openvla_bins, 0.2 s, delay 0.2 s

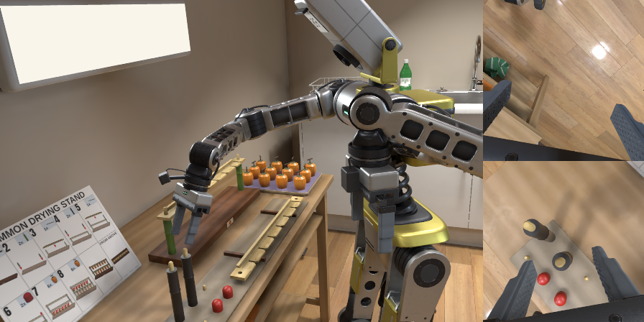R -149 186 1076, -27 96 5, -58 -21 79, 62. L 221 116 731, 9 95 31, 10 30 -95, 110. Base. Camera 1489, -9 -95 -31

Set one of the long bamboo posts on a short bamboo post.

128 128 128 128 128 128 143 128 128 128 128 128 128 255 128 128 128
